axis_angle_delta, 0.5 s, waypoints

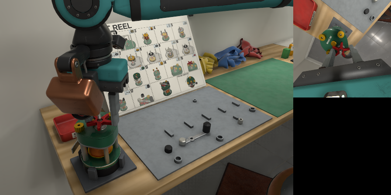R 779 335 152, 0 0 -100, -99 -11 0, 46. Camera 578 667 409, 26 -83 -49, -96 -29 -2

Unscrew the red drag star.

position: 0.4 -0.1 -0.1; rotation: 0.00 0.00 1.00 69.8; gripper: 4.0
